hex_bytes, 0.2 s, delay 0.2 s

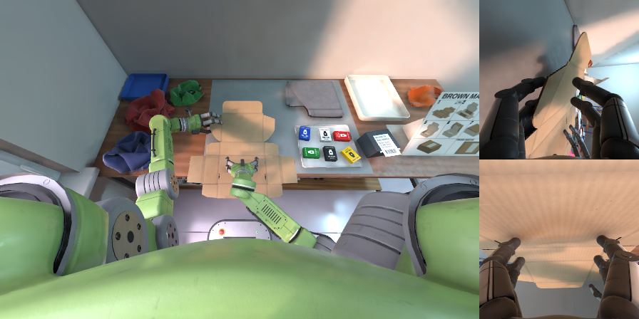R 11 710 331, 0 70 71, -100 -1 0, 120, tips 18 -68 147, 18 67 147, -18 68 147, -18 -68 147. L -111 656 520, 85 38 36, 43 -90 -6, 40, tips 18 28 147, 18 -28 146, -18 -28 146, -18 28 147. Base. Head 0 64. Camera 738, 0 90 44, 100 0 0

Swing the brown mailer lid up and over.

80080080080080080009A80080080080080E7FB8008008008008008007E78487C779884B8F1AF480080080080080080080080480D800800800800800800800800
